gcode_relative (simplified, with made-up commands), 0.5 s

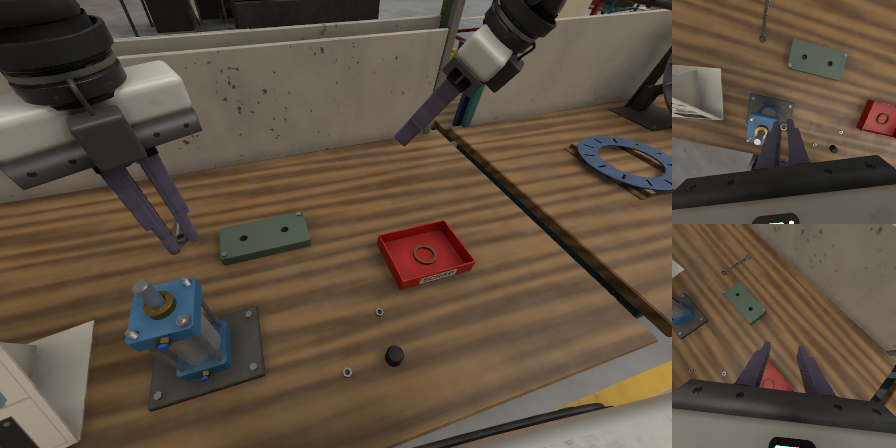R 539 -226 259, 35 35 -87, 70 -71 0, 50. L 387 121 246, 1 -1 -100, 44 -90 1, 12. Base. Camera 147 -16 493, 66 -14 -74, -20 -98 0

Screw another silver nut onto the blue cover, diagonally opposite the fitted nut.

T2 G91 G1 X-22.1 Y62.9 Z-34.5 A-0.1 B0.2 C41.3 S0.0
